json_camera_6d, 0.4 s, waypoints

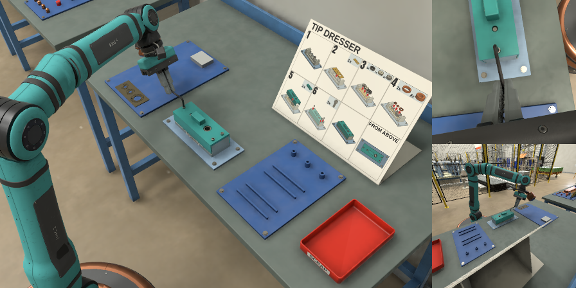R -144 -171 1446, 33 84 43, -75 51 -43, 4. Camera 1018, -7 -69 -72
{"arm": {"position": [-0.144, -0.171, 1.446], "rotation": [0.575, 0.177, -0.799, -0.748, 0.509, -0.426], "gripper": 0.004}}

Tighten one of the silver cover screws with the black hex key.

{"arm": {"position": [-0.108, -0.183, 1.457], "rotation": [0.099, 0.364, -0.926, -0.987, 0.153, -0.045], "gripper": 0.000}}
